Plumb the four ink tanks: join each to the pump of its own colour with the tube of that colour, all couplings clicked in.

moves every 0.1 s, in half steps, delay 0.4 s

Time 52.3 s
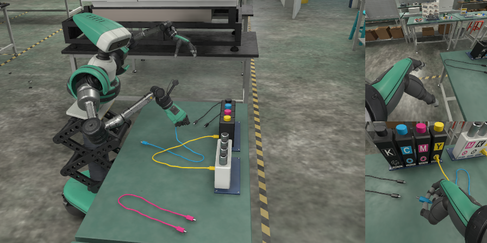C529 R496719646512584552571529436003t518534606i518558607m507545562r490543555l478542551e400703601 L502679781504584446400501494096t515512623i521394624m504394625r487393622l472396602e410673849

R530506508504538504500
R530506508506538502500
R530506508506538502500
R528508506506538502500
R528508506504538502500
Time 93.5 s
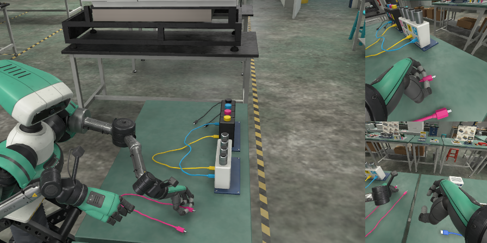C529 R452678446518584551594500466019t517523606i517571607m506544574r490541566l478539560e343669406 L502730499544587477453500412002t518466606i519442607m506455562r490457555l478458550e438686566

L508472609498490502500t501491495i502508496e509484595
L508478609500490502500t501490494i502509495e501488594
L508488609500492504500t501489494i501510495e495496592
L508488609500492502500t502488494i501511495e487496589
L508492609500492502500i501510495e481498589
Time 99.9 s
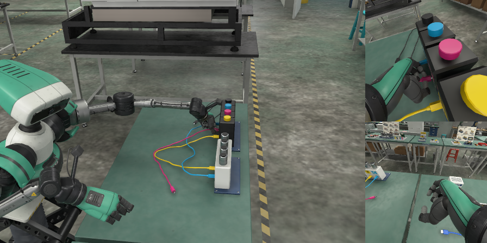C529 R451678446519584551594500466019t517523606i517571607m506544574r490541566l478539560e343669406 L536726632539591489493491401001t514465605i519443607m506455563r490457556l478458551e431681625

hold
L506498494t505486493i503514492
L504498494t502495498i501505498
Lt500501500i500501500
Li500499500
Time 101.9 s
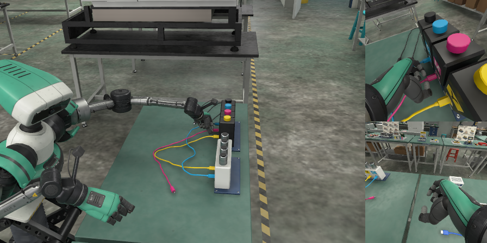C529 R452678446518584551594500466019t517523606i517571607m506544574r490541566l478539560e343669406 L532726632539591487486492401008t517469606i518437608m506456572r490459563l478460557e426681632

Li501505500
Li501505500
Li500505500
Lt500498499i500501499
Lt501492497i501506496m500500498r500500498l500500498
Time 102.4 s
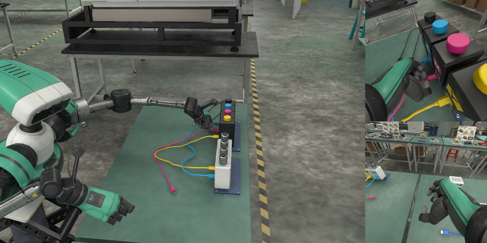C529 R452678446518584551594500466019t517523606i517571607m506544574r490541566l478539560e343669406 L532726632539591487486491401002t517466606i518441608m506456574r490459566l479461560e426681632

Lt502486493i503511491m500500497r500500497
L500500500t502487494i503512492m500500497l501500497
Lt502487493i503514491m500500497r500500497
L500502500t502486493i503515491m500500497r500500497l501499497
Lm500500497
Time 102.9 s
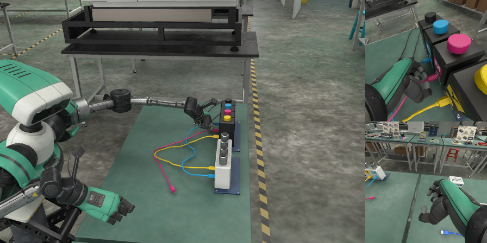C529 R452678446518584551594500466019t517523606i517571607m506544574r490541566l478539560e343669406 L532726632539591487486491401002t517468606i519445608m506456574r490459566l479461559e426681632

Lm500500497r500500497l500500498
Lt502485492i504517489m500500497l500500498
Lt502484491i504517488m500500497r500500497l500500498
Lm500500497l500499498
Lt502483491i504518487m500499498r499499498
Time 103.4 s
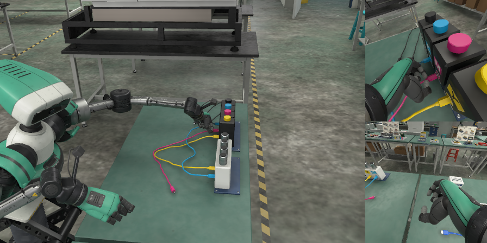C529 R452678446518584551594500466019t517523606i517571607m506544574r490541566l478539560e343669406 L532726632539591487487491401000t518465606i519445609m507456568r490459561l479460555e426681633

L502498498t502483490i504518486m500499498l500499499
L506498498t502482490i504519486l500499499
L512498497500502500500t503481489i505520485r500499499
L518498493i505520484l500499499
L523498491i505521484r500498499
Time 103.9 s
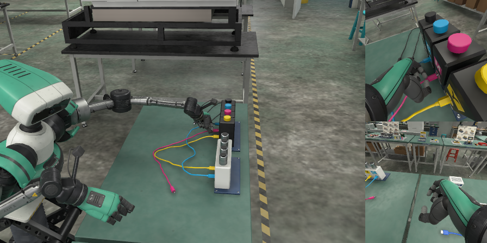C529 R452678446518584551594500466019t517523606i517571607m506544574r490541566l478539560e343669406 L532726632539591487487491401000t517464606i519446609m507456564r490459557l479459552e426681633

L525498489
L525498489
hold
hold
hold
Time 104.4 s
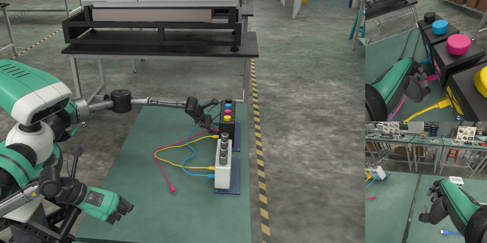C529 R451678447519584551594500466019t517523606i517571607m506544574r490541566l478539560e343669406 L533726633538592487487492401000t515463605i518445610m507455563r490458556l478458551e427681631

L515498489
L509498490
L507500490
hold
hold
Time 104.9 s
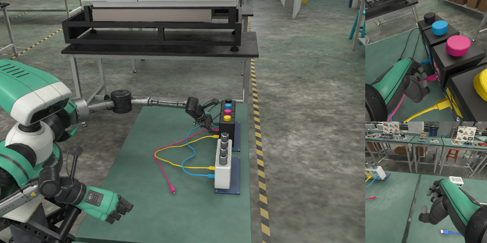C529 R451678447519584551594500466019t517523606i517571607m506544574r490541566l478539560e343669406 L533726633538591487487492401000t514463605i518445610m507455563r490457556l478458551e428681630

hold
L511498489
L511496489
L513496487
L513494487
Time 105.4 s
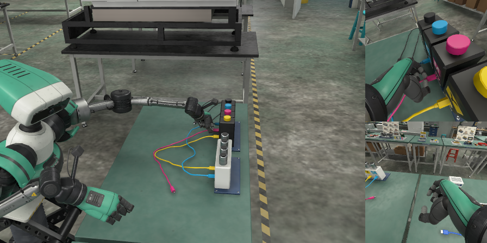C529 R451678446519584551594500466019t517523606i517571607m506544574r490541566l478539560e343669406 L533726633539591487487492401000t515463605i518445610m507455563r490457556l478458551e427681631

L513494487
L511494489
L513494487
L515496487
hold
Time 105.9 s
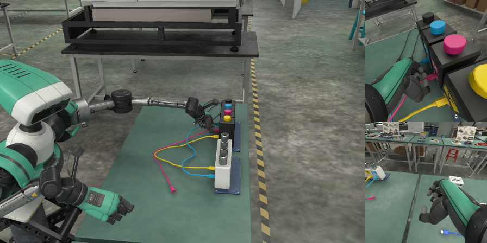C529 R451678446518584551594500466019t517523606i517571607m506544574r490541566l478539560e343669406 L533726632538591487487492401000t516462605i518445610m507455563r490457556l478458551e427681630

hold
L510498493
L506500498
hold
hold
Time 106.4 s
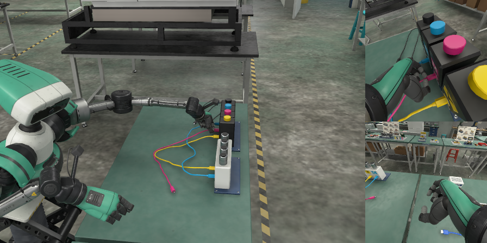C529 R451678447519584551594500466019t517523606i517571607m506544574r490541566l478539560e343669406 L533726632538592487487492401000t516462605i518445610m507455563r490457556l478458551e428681630

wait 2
Lt502490495i503513490m500500503r500501502l500501501
L506498496t501502500i500497496m500501506r500501503l501502505
Lt500510500i498486498m500501510r500502508l501503506
Lt500514503i498485498r500501505l501502506
Lt501515503i498486499m500500505
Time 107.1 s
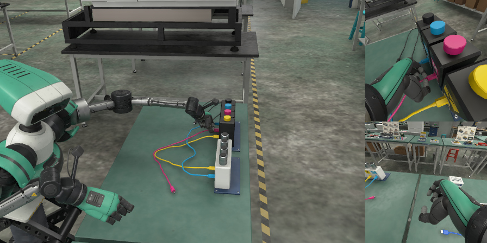C529 R451678446519584551594500466019t517523606i517571607m506544574r490541566l478539560e343669406 L533726632539591487486492401000t516462605i518445610m507455563r490457556l478458551e427681630

Li499495500r500500502
Lt500502500i500500501l500500502
Li500502501r500500502
Lr500500502
L498498500
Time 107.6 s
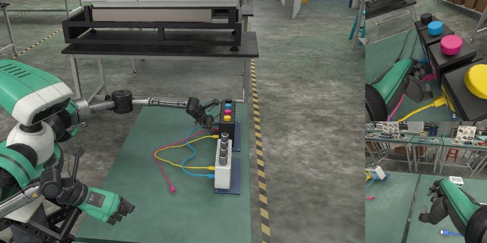C529 R452678446518584551594500466019t517523606i517571607m506544574r490541566l478539560e343669406 L534726631539591486486491401019t517476607i517428607m507456573r490459563l479461558e428681630

L498494500r500501501
L496488500
L494478502
L492468502
L486458503
L478452499500502500500
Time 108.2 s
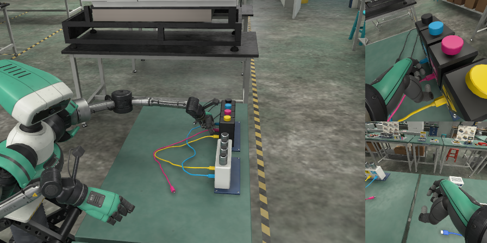C529 R452678446518584551594500466019t517523606i517571607m506544574r490541566l478539560e343669406 L534725631539591487486492401018t516477607i517430608m507456574r490459566l479461560e428681630

L463454482500512498500e468482538
L448464463500524498500
L439472445500532498500
L440476429502536496500
L440482417502536496500
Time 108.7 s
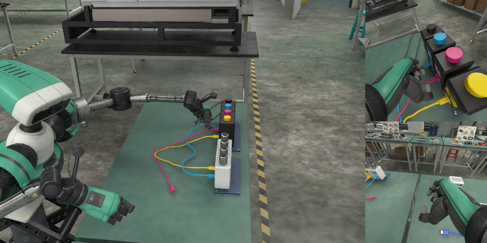C529 R452678446518584551594500466019t517523606i517571607m506544574r490541566l478539560e343669406 L531717631539591486485492401018t516476607i517430608m507456574r490460566l479461560e425679633

L443490413500534498500
L449496409498534498500
L455500405498532498500e487496509
L459502402500530498500
L461502402500530498500
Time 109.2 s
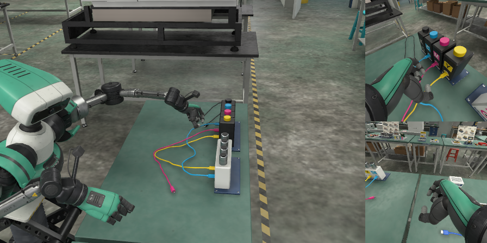C529 R452678446518584551594500466019t517523606i517571607m506544574r490541566l478539560e343669406 L516709616537590478460495409018t516476607i517430608m507456574r490460566l479461560e414677645

L463508400498530498500
L465512400498530498500
L465516400498530496500e519502485
L467518402498530496500
L469522402498530498500
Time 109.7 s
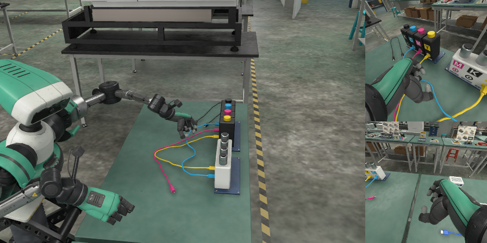C529 R452678446518584551594500466019t517523606i517571607m506544574r490541566l478539560e343669406 L504709591532589469436496423018t516476607i517430608m507456574r490460566l479461560e412677647

L469528402498530498500
L469532404498532496500
L471538410498532496500e523514475
L473544412498530496500e526514471
L476546419498526498500
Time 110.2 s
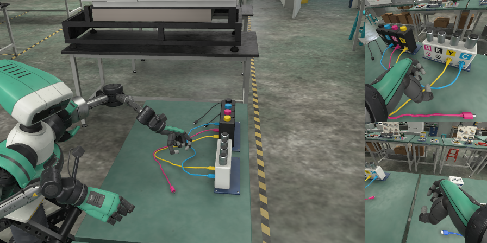C529 R452678446518584551594500466019t517523606i517571607m506544574r490541566l478539560e343669406 L495713565525588460418498443018t516476607i517430608m507456574r490460566l479461560e417679642

L479546439498516500500
L484540461
L489526479
L497512490
hold
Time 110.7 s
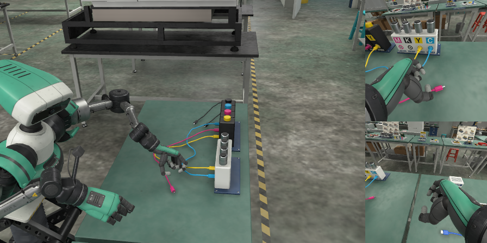C529 R452678446518584551594500466019t517523606i517571607m506544574r490541566l478539560e343669406 L488724540516587453405500467018t516476607i517430608m507456574r490460566l479461560e424683634

L500500500
hold
hold
L502514500t501495500i501505500
L504530500
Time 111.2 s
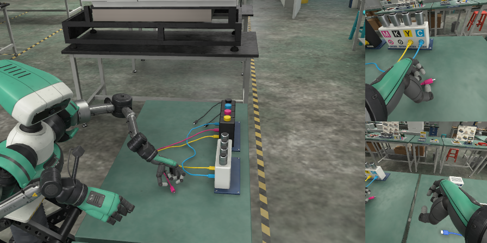C529 R452678446518584551594500466019t517523606i517571607m506544574r490541566l478539560e343669406 L485730534515587453405500470018t516476607i517430608m507456574r490460566l479461560e426687631

L502536500500498500500i501505500
L498528500i500505500
L496516498t500499500i500505500
L494508498t500498500i500505500
L494508498t500497500i501505500
L494508498t500497500i501505500
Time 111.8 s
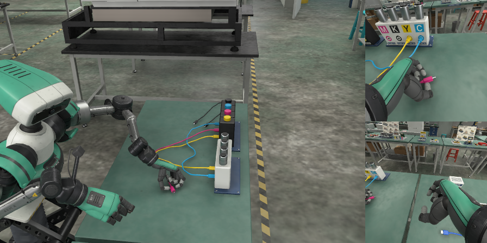C529 R452678446518584551594500466019t517523606i517571607m506544574r490541566l478539560e343669406 L486735535515587453405500469011t517472607i518435608m507456574r490460566l479461560e426689631

Lt500499499i501503499
Lt500491496i501509495m500500498r500500498l500499498
Lt501484492i503516491m500500497r500500497l501500497
Lt501482491i503517490m500500497r500500497l501500497
L498506500t501482491m500500497r500500497l501499497
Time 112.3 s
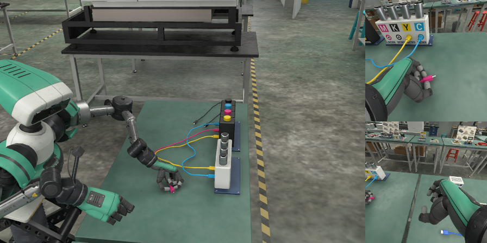C529 R452678446518584551594500466019t517523606i517571607m506544574r490541566l478539560e343669406 L485736534516587453405500469004t518468606i519441608m507456574r490460566l479461560e426690630

Li503516491m500500497r500500497l501500497e502494498
Lm500500497r500500497l500500498
Li503517490m500500497r500500497l500500498
hold
L500504502t502482490m500500497r500499497l500499498
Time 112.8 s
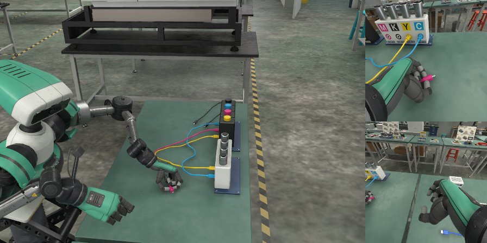C529 R451678446518584551594500466019t517523606i517571607m506544574r490541566l478539560e343669406 L485736534515587452405500469001t518466605i519443606m507456570r490460562l479460556e426690630

L500498502
L502488502
L505470510500494500500m500499498r499499499l500499499
L507458516500488500500t502486492i503514492
L503468512t501491495i502510495m500499498r500499499l500499498
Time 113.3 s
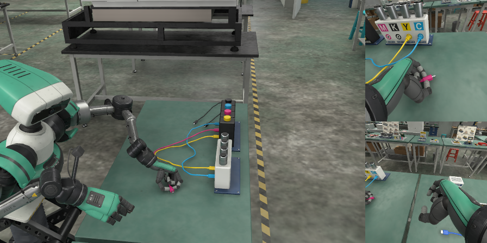C529 R451678446518584551594500466019t517523606i517571607m506544574r490541566l478539560e343669406 L485736534515587453405500469001t518466606i519443607m507456565r490460558l479460553e426689630

Lt501492496i502508496r500499499
hold
Lr500499499
hold
L500496502500498500500
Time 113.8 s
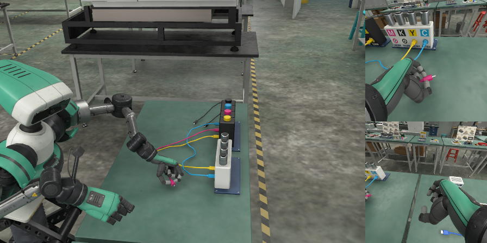C529 R452678446518584551594500466019t517523606i517571607m506544574r490541566l478539560e343669406 L486730537518587454407500464002t518466606i519443607m507455562r490458556l478458551e426687631

L505482510500492502500t501493497i500507497l500500501
L509466521500484502500t501494497
L514460537500474502500i500506498
L513464547500466504500t501494497e500480502
L517468555500462504500t501495497e500480504
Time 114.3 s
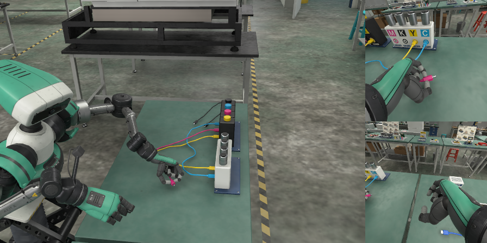C529 R452678446518584551594500466019t517523606i517571607m506544574r490541566l478539560e343669406 L486729537518587454407499463002t518466606i520443607m507455562r490457555l478458550e426687631

L519474561500462504500t501494496m500500501e498486506
L520482567500462504500t501492496i501508496e493492510
L522488569500462504500t501491495i502509495e493492510
L524494569500462504500i502510495
L526500568500462504500t501494496i501506497
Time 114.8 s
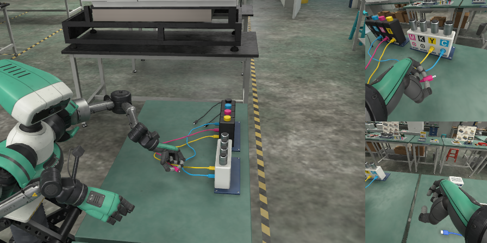C529 R452678446518584551594500466019t517523606i517571607m506544574r490541566l478539560e343669406 L490720548527587459421497439003t518467607i519442608m507455562r490457555l478458551e426683632

L531504564500462504500t501495497i500505498
L533510560500462504500
L535514554498462504500
L539518548498464502500
L542524538498464502500e517502475
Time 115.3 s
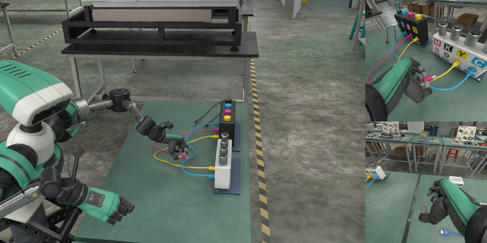C529 R452678446518584551594500466019t517523606i517571607m506544574r490541566l478539560e343669406 L497718567537588470446493416003t518467606i518443608m507455563r490457555l478458551e425681634

L542524530498464502500
L543516518498476502500i501506497
L540512508500490500500t501493496i502507496
L530506502t501492496i502508496
L518504499500498500500t501491495i502509495
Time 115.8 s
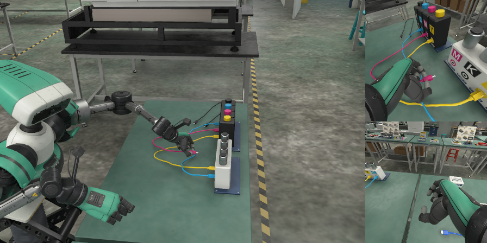C529 R452678446518584551594500466019t517523606i517571607m506544574r490541566l478539560e343669406 L508723580542589481477490403003t518467606i518442608m507455563r490457555l478458551e427683631

L510500501t500494497i500506497
L504500500t501496497i500505498
L502500500500500498500
hold
hold
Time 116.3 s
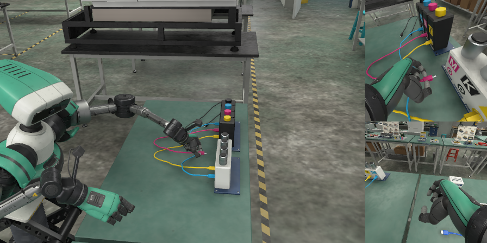C529 R452678446518584551594500466019t517523606i517571607m506544574r490541566l478539560e343669406 L516726582543589484485489402003t518466606i520443607m507455563r490457555l478458551e431684624

hold
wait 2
L516500497
L532500494
L538500492
L534500494t500495497i501507497
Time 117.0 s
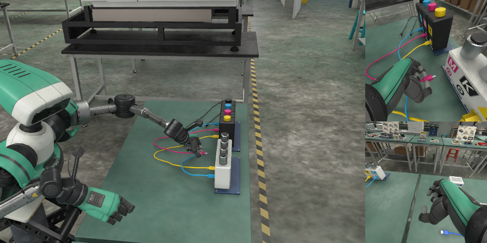C529 R452678446518584551594500466019t517523606i517571607m506544574r490541566l478539560e343669406 L516726582543589484485489402003t518466606i519442608m507455563r490457555l478458551e431684624

L524500495t500496498i500506498
L516498499
L510498499
L508498498i501506497
L506500496
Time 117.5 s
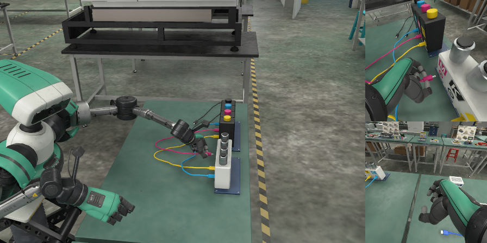C529 R452678446518584551594500466019t517523606i517571607m506544574r490541566l478539560e343669406 L523726580543589484485489402003t518466606i519442608m507455563r490457555l478458551e434684618

L506500498
L506500498
L506498498
hold
Lt501494497
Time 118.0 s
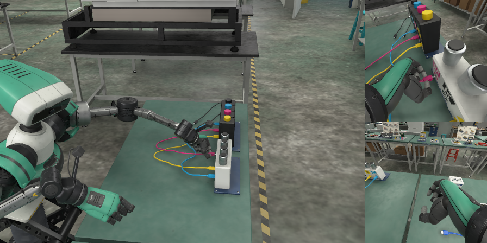C529 R452678446518584551594500466019t517523606i517571607m506544574r490541566l478539560e343669406 L526726580543589484485489402003t518467606i518442608m507455563r490457555l478458551e435684616

L502500500t501493497i501508496
Lt502492496i502509495
Lt502489495i503511494r500500501
L504498498502496502500t503484491i504516490
L506498496502492504500t502482489i502518488
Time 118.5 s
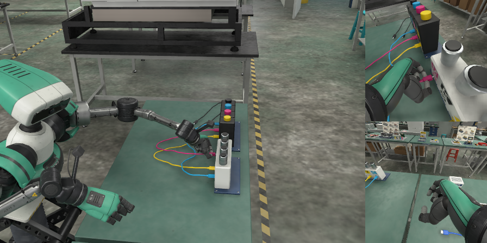C529 R452678446518584551594500466019t517523606i517571607m506544574r490541566l478539560e343669406 L527726579543589484485489402003t517467606i518442608m507455563r490457555l478458551e436684615

L511496491500492504500t503481489
L512496493500492504500
L514496493500492502500
L516496493500494500500
L516498493500496500500
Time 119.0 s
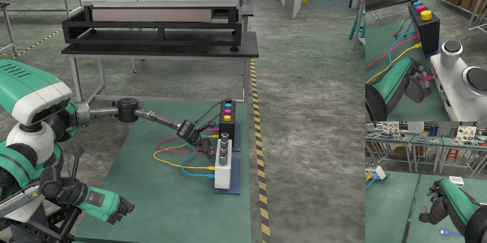C529 R452678446518584551594500466019t517523606i517571607m506544574r490541566l478539560e343669406 L528726580543589486488490401002t517466606i519443607m507455563r490457556l478458551e437684613

L510500495500500500500
L506498496500504498500e500492502
L504498498500506498500
L504498498500506500500
hold
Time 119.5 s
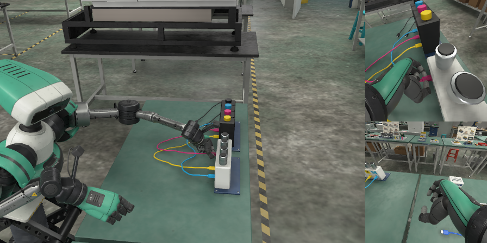C529 R451678446518584551594500466019t517523606i517571607m506544574r490541566l478539560e343669406 L530726579541590489495490401001t516465605i519443607m507455563r490457556l478458551e438683607

hold
Lt504486493i502515492
Lt502495498i501505498
Lt500501500i499500500
L506498498t500501500i500499500
